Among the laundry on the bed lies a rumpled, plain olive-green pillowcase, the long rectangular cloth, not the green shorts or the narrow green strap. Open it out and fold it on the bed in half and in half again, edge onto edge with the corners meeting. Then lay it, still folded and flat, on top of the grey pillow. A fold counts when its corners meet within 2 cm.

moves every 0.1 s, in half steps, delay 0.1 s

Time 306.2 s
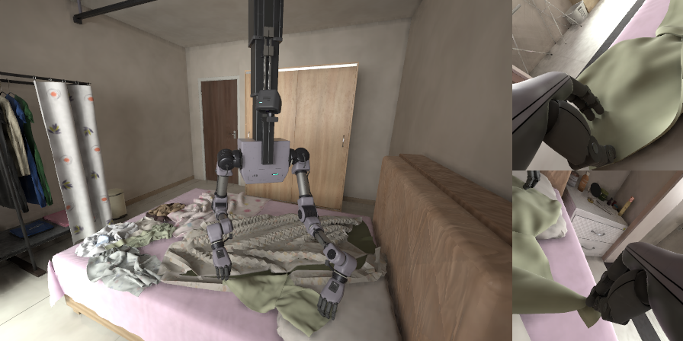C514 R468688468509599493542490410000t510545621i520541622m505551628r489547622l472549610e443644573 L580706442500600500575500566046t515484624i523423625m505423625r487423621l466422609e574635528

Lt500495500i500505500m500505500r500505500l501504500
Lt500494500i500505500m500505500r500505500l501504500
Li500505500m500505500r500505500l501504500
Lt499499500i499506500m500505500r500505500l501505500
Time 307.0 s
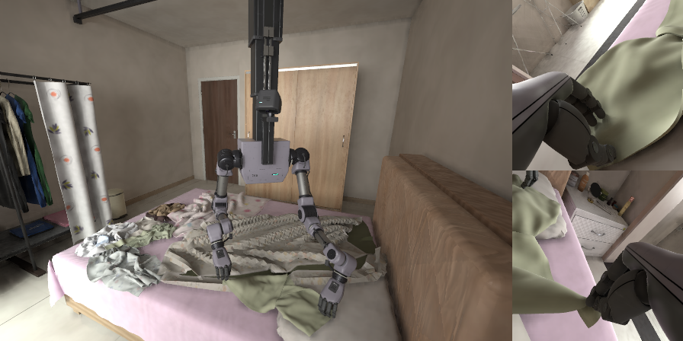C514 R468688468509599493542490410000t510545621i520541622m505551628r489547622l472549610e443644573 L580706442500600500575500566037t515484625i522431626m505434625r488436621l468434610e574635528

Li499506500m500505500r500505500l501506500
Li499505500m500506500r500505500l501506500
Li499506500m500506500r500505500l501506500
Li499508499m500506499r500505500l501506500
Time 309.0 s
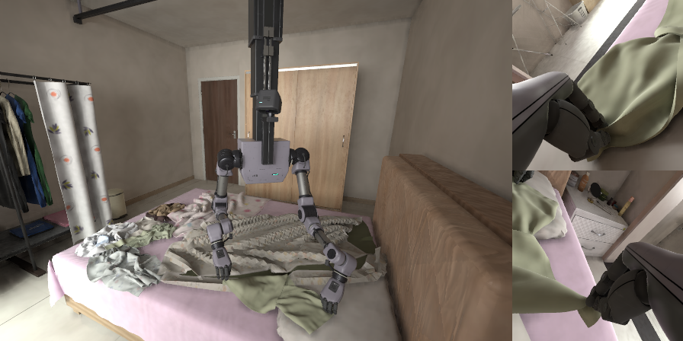C514 R468688468509599493542490410000t510545621i520541622m505551628r489547622l472549610e443644573 L580705442500600500575500566000t516466623i520453625m505455625r489453622l472451609e574635528

L502490506501498502500
L504478505499496503500i498519490
L506466504499494503500
L507458502497494503500
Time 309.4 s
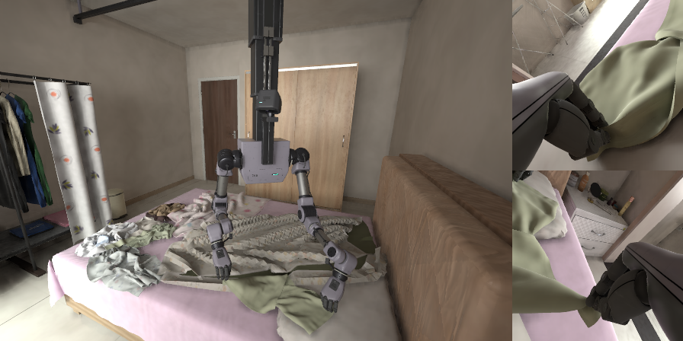C514 R468688468509599493542490410000t510545621i520541622m505551628r489547622l472549610e443644573 L580703443499600500574501567000t516465623i521451625m505455625r489453622l472451609e575636530

L505458502497494503500
L505464502497494503500
L503478501
hold
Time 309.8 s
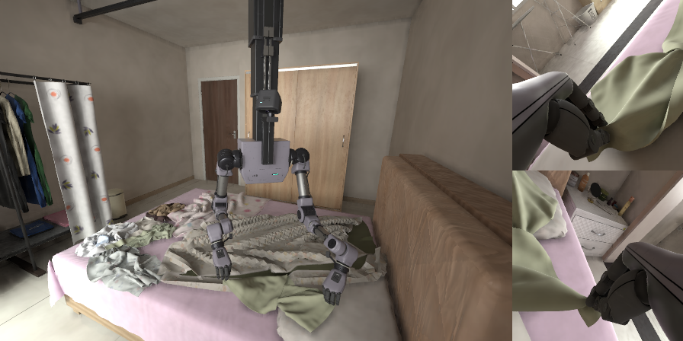C514 R468688468509599493542490410000t510545621i520541622m505551628r489547622l472549610e443644573 L581694443497600497571504571000t516465623i521451625m505454625r489453622l472451609e575638534

hold
hold
hold
hold
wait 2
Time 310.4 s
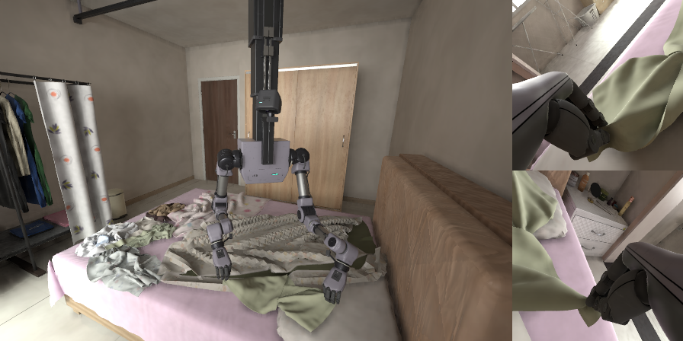C514 R468688468509599493542490410000t510545621i520541622m505551628r489547622l472549610e443644573 L581693443497600497571504571000t516465623i521451625m505454625r489453622l472451609e575638534

R500494500 L502494499
R500482500e500482500 L502482499e502482499
R500466500e500464500 L500466500e502464499
R499452498e500454500 L500452500e500454500
R500446500e499456498 L500446500e501456502
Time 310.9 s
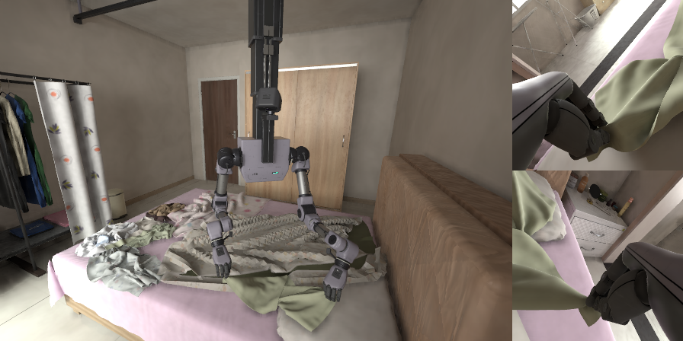C514 R468684469509599493542490410000t510545621i520541622m505551628r489547622l472549610e443640573 L581689443497600497571504571000t516465623i521451625m505454625r489453622l472451609e575634534

R500452500e500458500 L500452500e500458500
R500460500e500460500 L500460500e502458499
R500462500e500460500 L500462500e502458499
R500468500e502458499 L500468500e502456499
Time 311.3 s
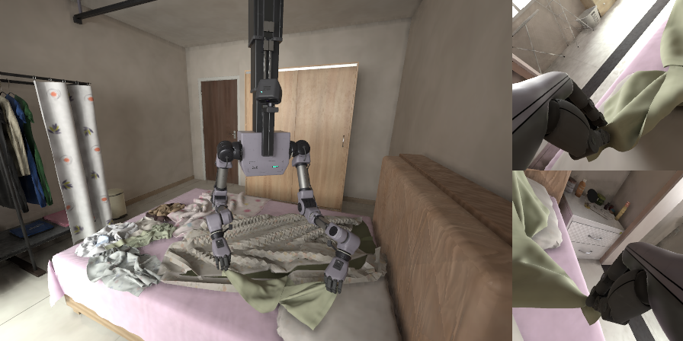C514 R468673469509599493542490410000t510545621i520541622m505551628r489547622l472549610e443631573 L581679443497600497571504571000t516465623i521451625m505454625r489453622l472451609e575625535

R500486500e503474501 L500484500e502472499
hold
hold
R500498500
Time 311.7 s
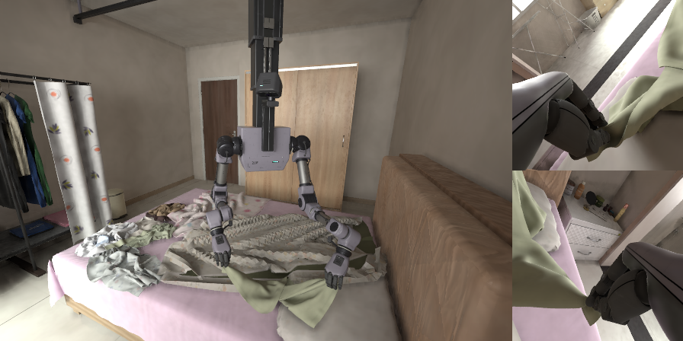C514 R468670469509599493542490410000t510545621i520541622m505551628r489547622l472549610e443625573 L581675443497600497571504571000t516465623i521451625m505454625r489453622l472451609e575620535

hold
hold
R502486499502504499500 L513480499499494503500
R503472497504506499500 L523458499499488503500
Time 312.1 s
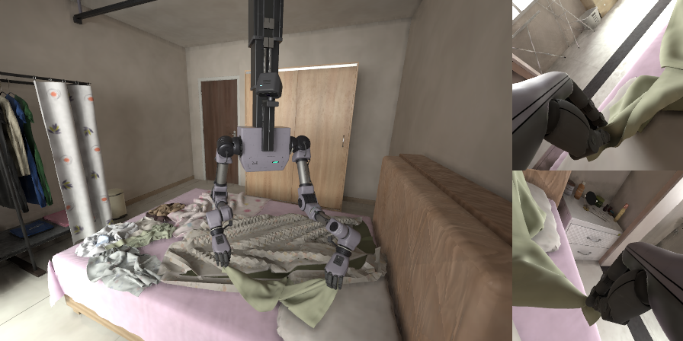C514 R468669468509599493542490410000t510545621i520541622m505551628r489547622l472549610e443626573 L581675443497600497571504571000t516465623i521451625m505454625r489453622l472451609e575620535

R507464495503508497500 L533444502498486501500
R505460496504510499500 L534440504498484501500
R503460497504510499500 L533438507499482503500
R503460497504510499500 L532438505499484503500
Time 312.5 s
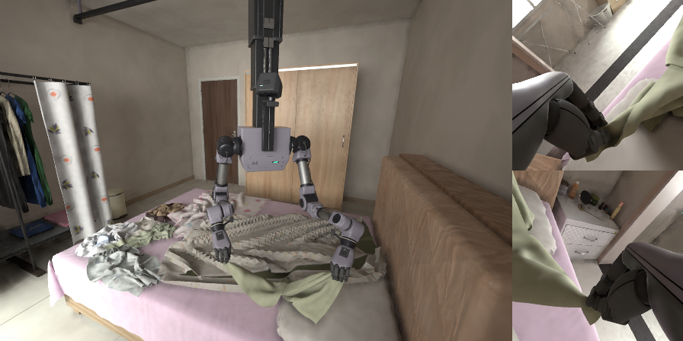C514 R469662468510599495537491407000t510545621i520541622m505551628r489547622l472549610e445626572 L587664443496600495563506577000t516465623i521451625m505454625r489453622l472451609e578621538

R503462497504510499500 L531438503497484503500
R503464497506508498500 L533440502496484501500
R503464497505508496500 L536442503498484501500
R505462496503510497500 L535442501499482503500
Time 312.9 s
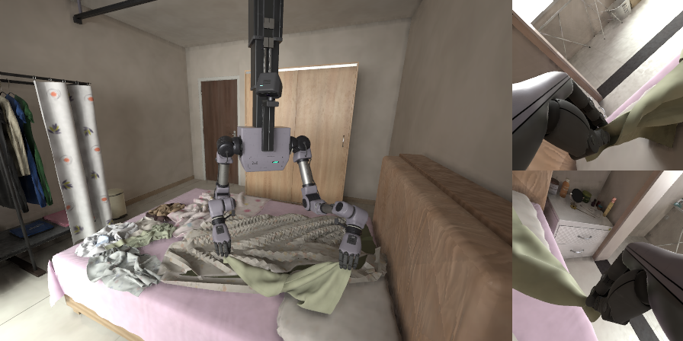C514 R469654467512599497530494405000t510545621i520541622m505551628r489547622l472549610e448627569 L594651444495600493553509585000t515465623i521451625m505454625r489453622l472451609e583621540

R505462496503510497500 L536444499499482503500
R506460498502508495500 L540444499500482500500
R504460499502508493500 L540444499500482500500
R501460497502510493500 L539442500500482500500
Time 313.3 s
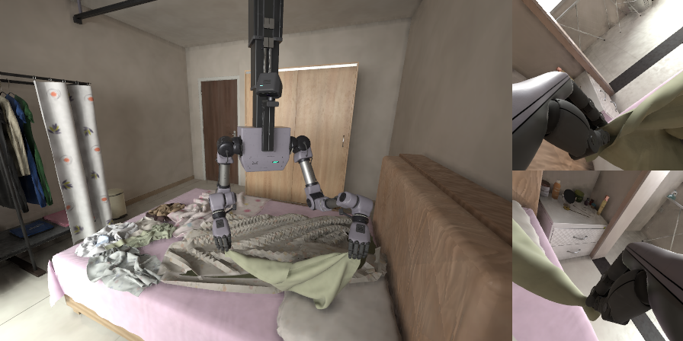C514 R471645467515599498523495403000t510545621i520541622m505551628r489547622l472549610e451628565 L603637444496600491539510591000t515465623i521451625m505454625r489453622l472451609e591619540

R503460497502510493500 L540444499500482500500
R506462498502508493500 L540446497500482500500
R504464499502508495500 L537450496500484500500
R502470499500508496500 L532460498502488499500
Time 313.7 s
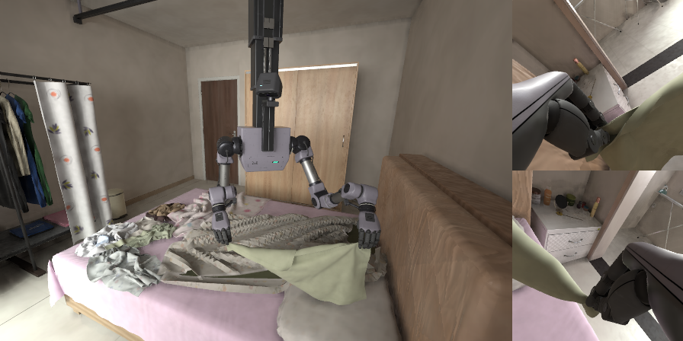C514 R472636466521598498515495401000t510545621i520541622m505551628r489547622l472549610e452629562 L612625444497599491526510596000t515465623i521451625m505454625r489453622l472451609e598616538

R499484498501504497500 L519478499502492499500
R498494501 L506492500
hold
hold
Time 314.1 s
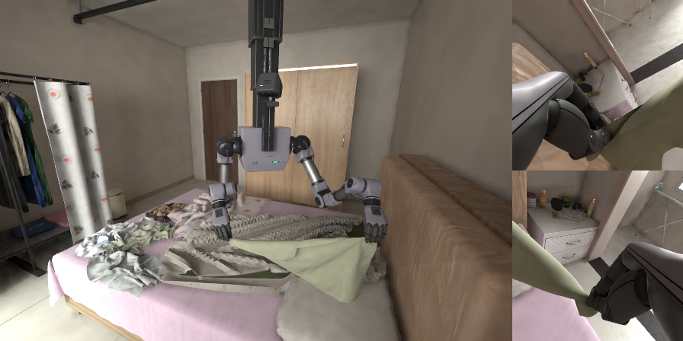C514 R472633466522597498513495401000t510545621i520541622m505551628r489547622l472549610e452629560 L615621444497600491522509597000t515464623i521451625m505454625r489453622l472451609e599614537

hold
hold
hold
Rt507511495i500499498m500493494r500504500l499504500
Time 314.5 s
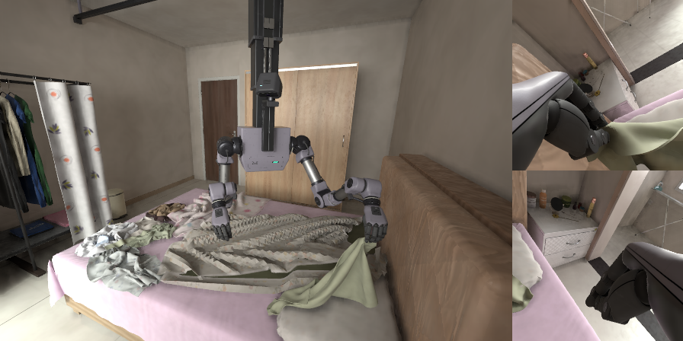C514 R472633466522598498513495401000t510546621i520541622m505551628r489547622l472549610e452629560 L615621444497600491522509597000t515464623i521451625m505454625r489453622l472451609e599614537

hold
Rt508523488i499492495m500489492
Rl500501500
Rt508521489m500488493
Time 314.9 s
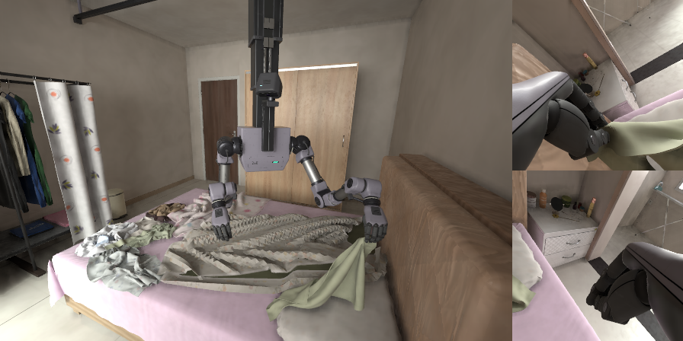C514 R472633466522598498513495401000t511548620i520543622m505553627r489551622l471552609e452629560 L615621444497600491522509597000t515464623i521451625m505454625r489453622l472451609e599614537

hold
hold
hold
hold
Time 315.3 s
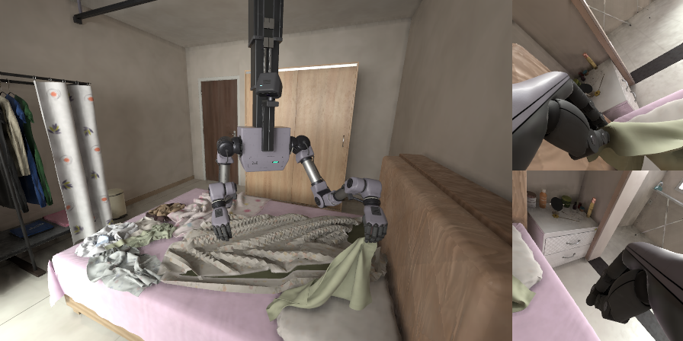C514 R472633466522598498513495401000t511549620i520542622m505554627r489551622l471552609e452629560 L615621444497600491522509597000t515464623i521451625m505454625r489453622l472451609e599614537

hold
hold
hold
hold
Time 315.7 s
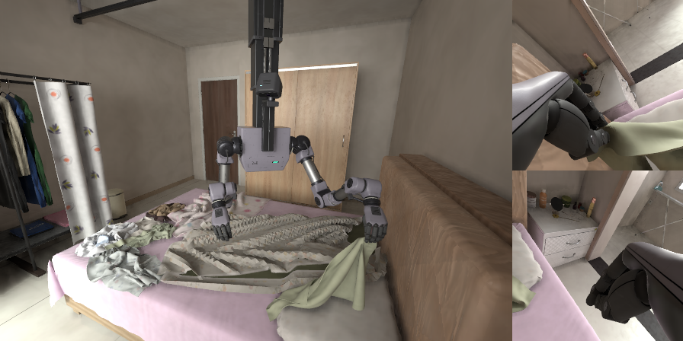C514 R472633466522598498513495401000t511549620i520542622m505554627r489551622l471552609e452629560 L615621444497600491522509597000t515464623i521451625m505454625r489453622l472451609e599614537

hold
hold
hold
hold
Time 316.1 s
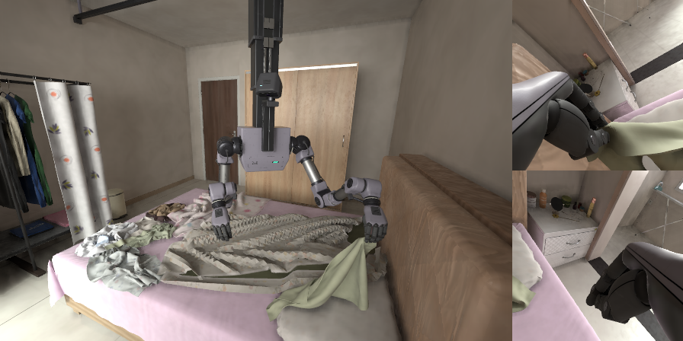C514 R472633466522598498513495401000t511549620i520542622m505554627r489551622l471552609e452629560 L615621444497600491522509597000t515464623i521451625m505454625r489453622l472451609e599614537

hold
hold
hold
hold
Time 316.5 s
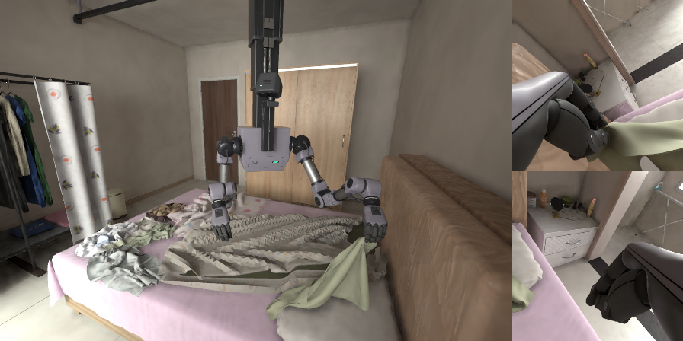C514 R472633466522598498513495401000t511549620i520542622m505554627r489551622l471552609e452629560 L615621444497600491522509597000t515464623i521451625m505454625r489453622l472451609e599614537

hold
hold
hold
hold
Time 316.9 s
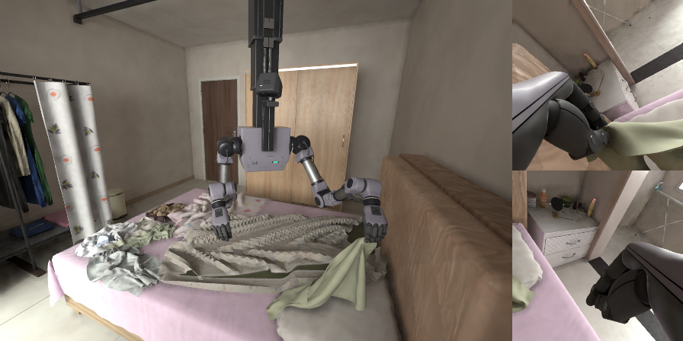C514 R472633466522598498513495401000t511549620i520542622m505554627r489551622l471552609e452629560 L615621444497600491522509597000t515464623i521451625m505454625r489453622l472451609e599614537

hold
hold
hold
hold
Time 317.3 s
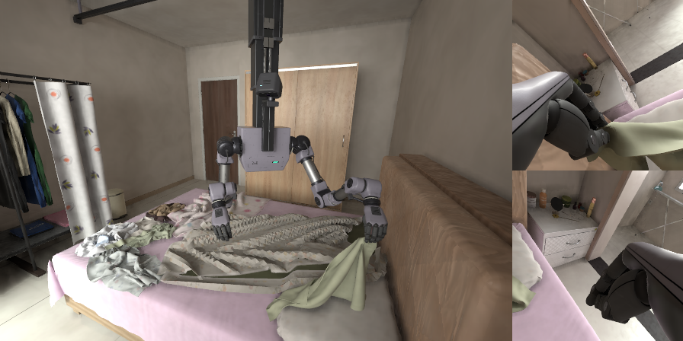C514 R472633466522598498513495401000t511549620i520542622m505554627r489551622l471552609e452629560 L615621444497600491522509597000t515464623i521451625m505454625r489453622l472451609e599614537

hold
hold
hold
hold
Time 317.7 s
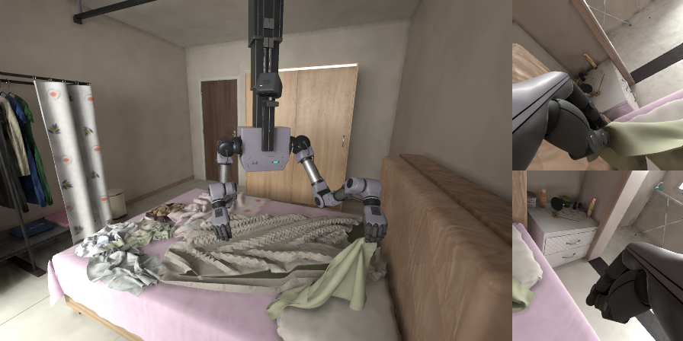C514 R472633466522598498513495401000t511549620i520542622m505554627r489551622l471552609e452629560 L615621444497600491522509597000t515464623i521451625m505454625r489453622l472451609e599614537

hold
hold
hold
hold
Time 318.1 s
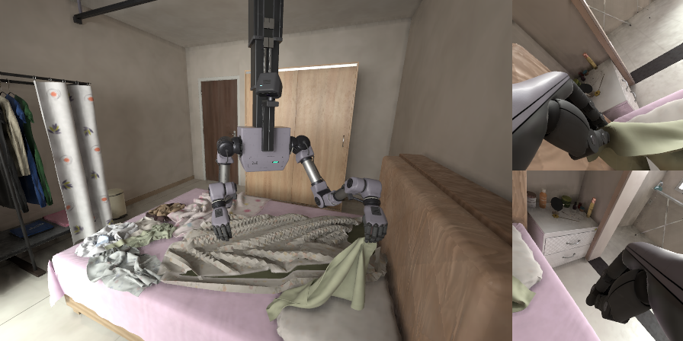C514 R472633466522598498513495401000t511549620i520542622m505554627r489551622l471552609e452629560 L615621444497600491522509597000t515464623i521451625m505454625r489453622l472451609e599614537

hold
R501504497 L501502502498500501500
R502522495498504501500t507516491i500494496m500490494r500501500l500501500 L502506510494500500500
R503544492499510503500t506506498i500501500m500494496r500502500l500502500 L506512521492500501500
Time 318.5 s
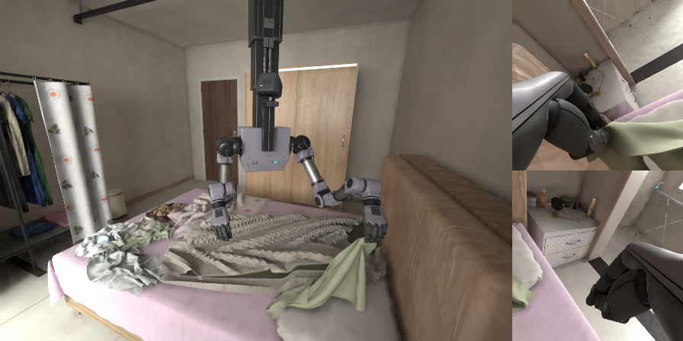C514 R472633466522598498513495401000t511549620i520542622m505554627r489551622l471552609e452629560 L615621444497600491522510597000t515464623i521451625m505454625r489453622l472451609e599615538

R505566491501514504500t503492503i501511502m500504499r499506500l499504500 L509520533488500503500
R506578489500516504500t503490504i501511503m500501498r500504500 L512522536484500504500
R505586485500518504500t503488504i501513503m500504499r500505500l499505500 L510522537483500505500
R503588486500518504500t503490504i501510504m500500499r500502500l499503500 L510522537484500504500
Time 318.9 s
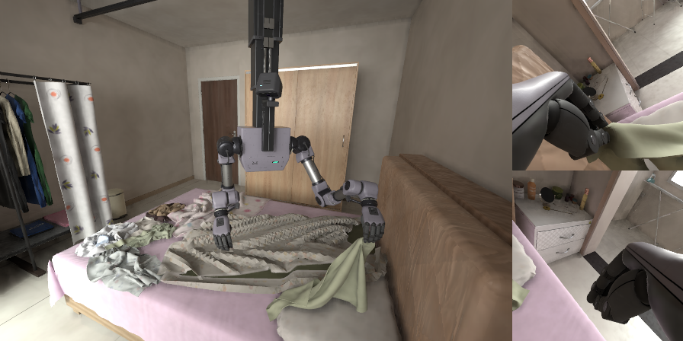C514 R472648463519598496502495400000t510547621i520547622m505557626r488556622l470556609e463628566 L617625450496598480522520596000t515464623i521451625m505454625r489453622l472451609e607618555

R503586486498518505500t503488503i501512503m500503499r500504500l499505500 L510522537484500504500
R504582488498516505500t502496501i500503501m500501500r500501500l500501500 L510522537484500504500
R505566491500514504500t502495500i500505500m500504500r500504500l499504500 L508518531486502503500
R505550490500512504500t501493500i501507500m500506500r499506500l499506500 L504516522490502502500
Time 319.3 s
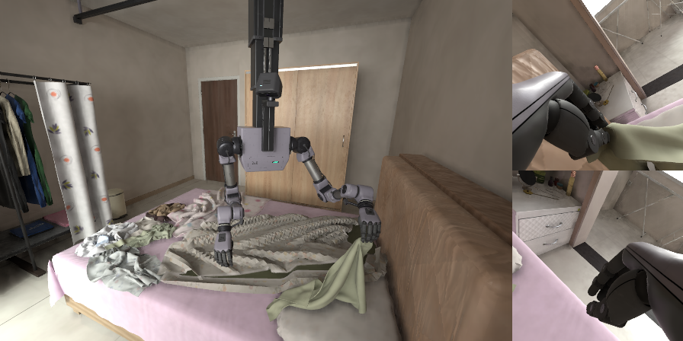C514 R473664461516598494492495400009t514535624i521559626m505559625r488559622l469560609e466628568 L619629457494595471521530593000t515464623i521451625m505454625r489453622l472451609e612617568

R501528491t500490500i501509500m500509500r499509500l498507500 L503508512494500502500
Rt500489500i501510500m500510500r499509500l498508500
Rt500489500i501511500m500511500r499510500l498510500 L500500500
Rt500489500i501511500m500511500r499511500l498512500
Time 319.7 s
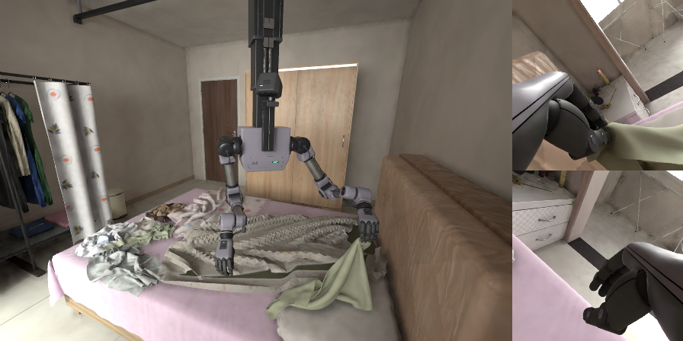C514 R473671459514599493486495401028t515525625i522568626m505568625r487568622l468568609e468628568 L619631460492594466521535591000t515464623i521451625m505454625r489453622l472451609e615615575

hold
L499500498
L497500497 B500500501
Rr500501500 L493500494500502500500 B500500504
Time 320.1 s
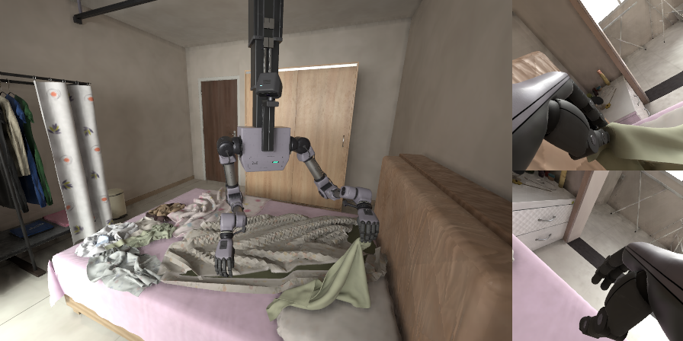C514 R473671460514599493486495401049t515515625i523579626m505579625r486579622l465580610e468628568 L619631460492594466521535591000t515464623i521451625m505454625r489453622l472451609e615615575

L490500491 B500500506
R502500499 L489500489500504500500 B500500508
L486500486 B500499510
L482500481500504500500 B500499512
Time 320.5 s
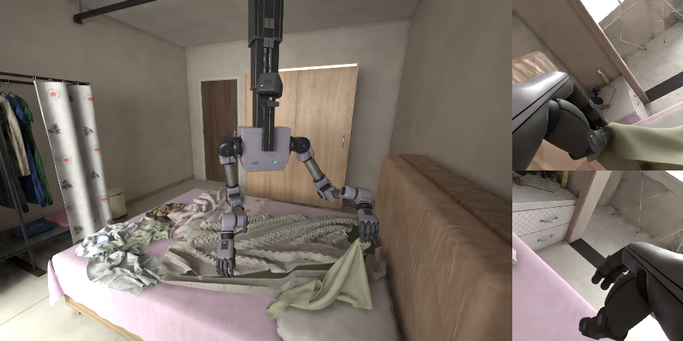C514 R475671459514599493488495401050t515514625i523579626m505579625r486580622l465580609e468628567 L619631460492594466521535591000t515464623i521451625m505454625r489453622l472451609e613617574

L475500479500506500500 B501499514
L475500477500508500500 B501500516
L475500475500508500500 B500500518
L472498473500508500500 B500499519
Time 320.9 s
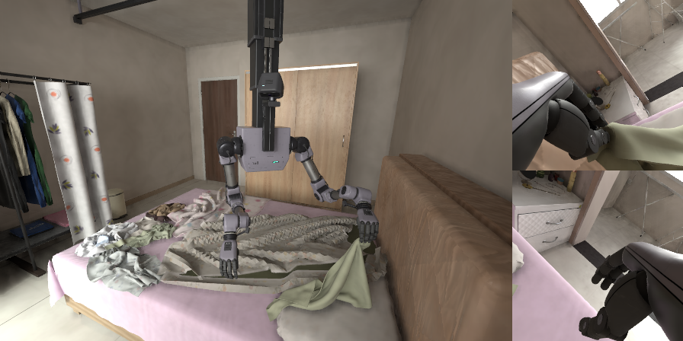C514 R479671457514599494492495400050t515514625i523579626m505579625r486580622l465580609e469628565 L619631460492594466522535591000t515464623i521451625m505454625r489453622l472451609e607620572

L468500472500508500500 B501499520
L465500467500508500500 B501499521
L468498465500508500500 B500499522
L467498467500508500500 B500499523
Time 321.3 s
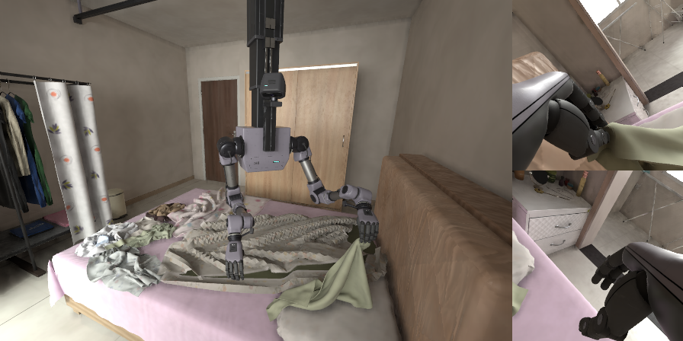C514 R486671455514599495498495400050t515514625i523579626m505579625r486580622l465580609e469628562 L619631460492594466522535591000t515464623i521451625m505454625r489453622l472451609e600622568

L463500468500510500500 B501499524
L462500466500510500500 B501499524
L464500464500510498500 B501499524
L463500466500510498500 B500500524
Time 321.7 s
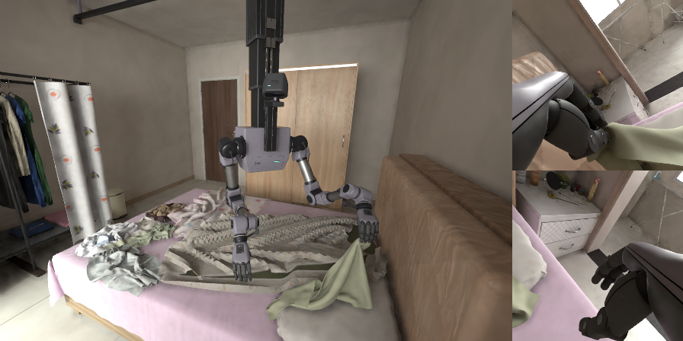C514 R494671453515599496505495400050t515514625i523579626m505579625r486580622l465580609e469628559 L619631460492594466521535591000t515464623i521451625m505454625r489453622l472451609e593622564

L464500467500510500500 B500500524
L465498467500508500500 B500499524
L466500468500508500500 B501499522
L466500468500508500500 B501499521
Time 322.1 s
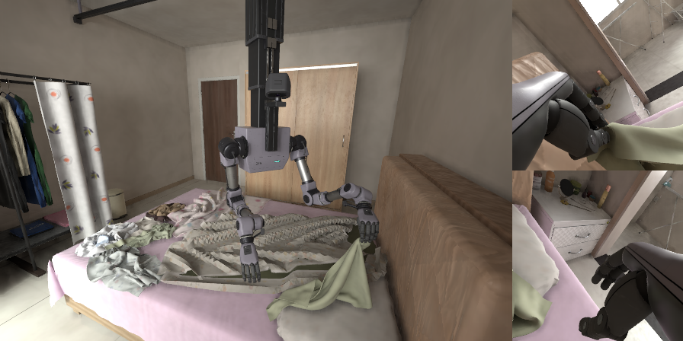C514 R503671453515599497512495401050t515514625i523579626m505579625r486580622l465580609e470628556 L619631460493594466521535591000t515464623i521451625m505454625r489453622l472451609e587622560

L469500471502508500500 B501499520
L472498474500508500500 B500499519
L474498476500508500500 B500499518
L477500479500506500500 B500500516
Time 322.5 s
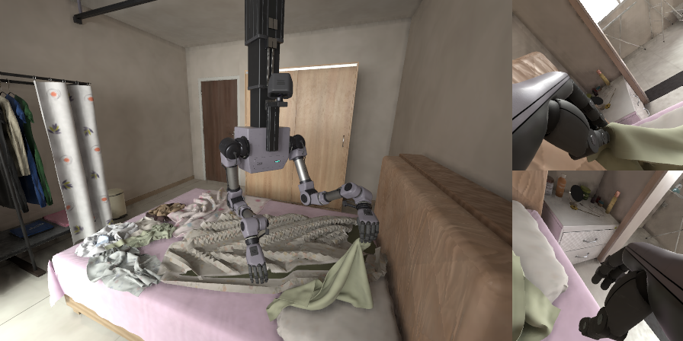C514 R510671452515599498518495402050t515514625i523579626m505579625r486580622l465580609e471628553 L619631459493594466522535591000t515464623i521451625m505454625r489453622l472451609e583620557

L479500479500506500500 B500500514
L482500482 B500500512
L484500486500504500500 B501499510
L488500490 B501499508
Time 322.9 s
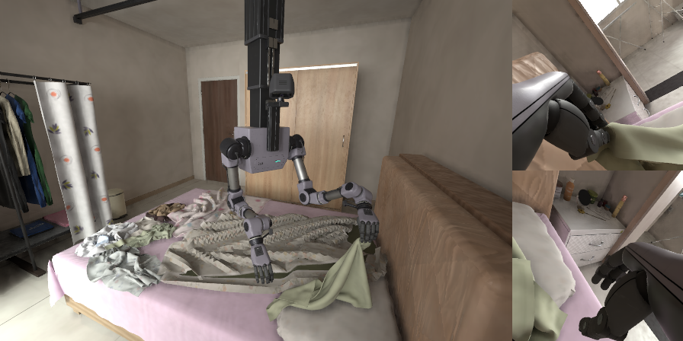C514 R515671452516599498523495403050t515514625i523579626m505579625r486580622l465580609e472628551 L619631460493594466522535591000t515464623i521451625m505454625r489453622l472451609e581619556

L492498490500502500500 B500500506
L496500494
hold
hold
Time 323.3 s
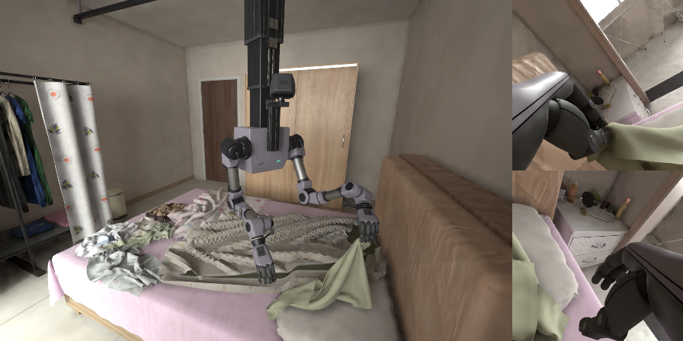C514 R517671452516599499524495403050t515514625i523579626m505579625r486580622l465580609e472628551 L619631460493594466521535591000t515464623i521451625m505454625r489453622l472451609e580618555

hold
hold
hold
hold
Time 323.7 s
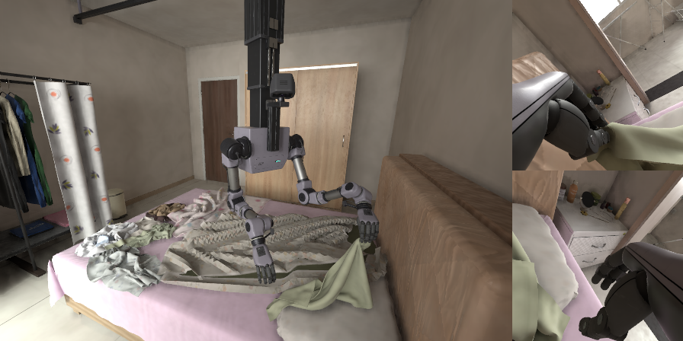C514 R517671452516599499524495403050t515514625i523579626m505579625r486580622l465580609e472628551 L619631460493594466521535591000t515464623i521451625m505454625r489453622l472451609e580618555

hold
hold
hold
R502522494500508500500t500501500m500499500r500499500l500499500
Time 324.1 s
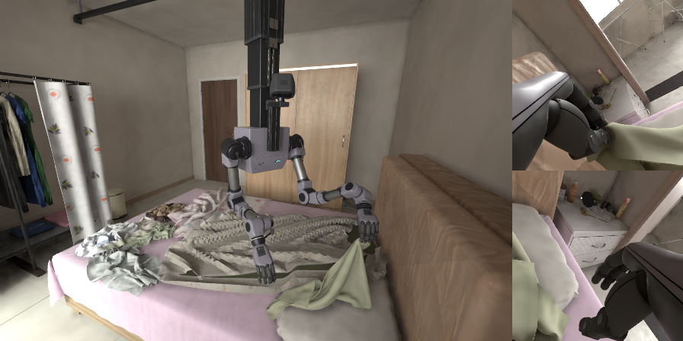C514 R517671452516599499524495403050t515514625i523579626m505579625r486580622l465580609e472628551 L619631460493594466521535591000t515464623i521451625m505454625r489453622l472451609e580618555

R502544488502516502500i500499500
R502560484504522502500t501505500i500497500l500499500
R500568482502524502500t500501500i500498500m500499500r500499500
R500572482502524502500t500503500i500498500m500498500r500499500l500499500
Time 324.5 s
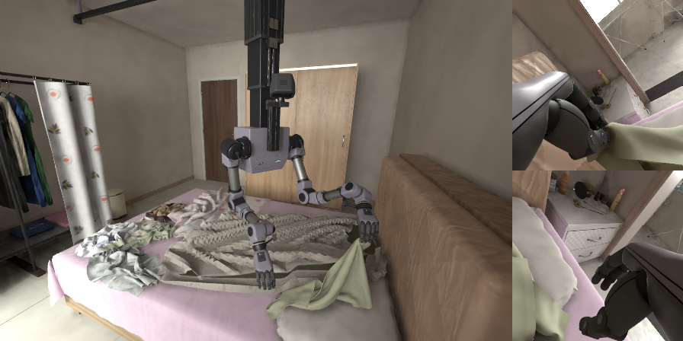C514 R517679450515599499514497401047t515516625i523578626m505579625r486579622l465579609e473628548 L619631460493594466521535591000t515464623i521451625m505454625r489453622l472451609e580618555

R500572484502526502500t500500499r500498500
R502566482502524502500t500501500l500498500
R502562482502522502500m500499500r500498500
R502558484502520502500
